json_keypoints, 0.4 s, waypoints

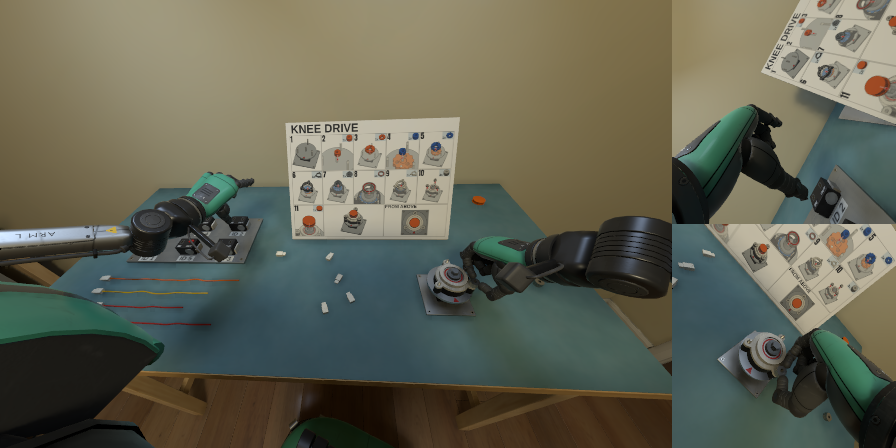R 450 -109 66, -1 -1 -100, 83 56 -1, 4, tips 17 31 106, 19 57 106, 7 43 72, -10 40 64, -21 39 58. L 459 435 132, 63 32 -70, -77 24 -59, 69, tips 15 12 123, 15 -101 125, 7 -43 75, -10 -40 66, -21 -39 60. Base. Head 22 36. Camera 135 32 451, 67 30 -68, 37 -93 -5
{"right": {"points": [451.3, -108.7, 186.3, 439.8, -116.3, 66.5, 459.9, -102.6, 66.2], "thumb": [16.6, 30.9, 106.2], "index": [18.7, 57.1, 106.1], "middle": [6.6, 43.4, 72.0], "ring": [-9.7, 40.4, 64.0], "little": [-21.0, 39.3, 57.8]}, "left": {"points": [383.1, 396.4, 216.4, 424.4, 445.9, 105.8, 493.5, 424.8, 158.2], "thumb": [15.3, 12.1, 123.0], "index": [15.0, -101.1, 125.1], "middle": [6.6, -43.3, 74.6], "ring": [-9.7, -40.1, 66.2], "little": [-21.2, -39.4, 60.0]}, "base": [0.0, 0.0, 0.000], "head": [0.384, 0.627]}

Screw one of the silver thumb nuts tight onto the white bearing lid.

{"right": {"points": [448.3, -108.7, 187.6, 437.5, -107.3, 67.7, 457.2, -111.2, 67.5], "thumb": [19.2, 46.7, 98.6], "index": [20.7, 45.4, 99.6], "middle": [6.7, 43.3, 66.1], "ring": [-9.7, 40.3, 58.4], "little": [-20.3, 40.3, 53.4]}, "left": {"points": [383.4, 396.7, 216.2, 424.6, 446.2, 105.4, 494.0, 425.0, 158.0], "thumb": [15.2, 12.4, 123.4], "index": [15.0, -105.2, 124.2], "middle": [6.6, -43.3, 74.7], "ring": [-9.7, -40.1, 65.5], "little": [-21.0, -39.4, 60.0]}, "base": [0.1, 0.0, 0.000]}
